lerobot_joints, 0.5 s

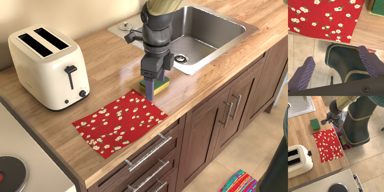R joints 55 44 -28 110 33 35 -39, 174 -453 1055, -1 0 -100, -91 -41 1, 82. Torso joints 846. Camera 650 -20 1585, -53 -53 -66, -71 70 1
{"j1.pos": 55.3, "j2.pos": 43.7, "j3.pos": -28.3, "j4.pos": 109.7, "j5.pos": 33.5, "j6.pos": 35.4, "j7.pos": -39.1, "grip.pos": 75, "t1.pos": 846.4}

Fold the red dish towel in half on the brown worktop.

{"j1.pos": 45.4, "j2.pos": 53.1, "j3.pos": -34.0, "j4.pos": 99.3, "j5.pos": 41.9, "j6.pos": 41.0, "j7.pos": -7.4, "grip.pos": 72, "t1.pos": 846.4}
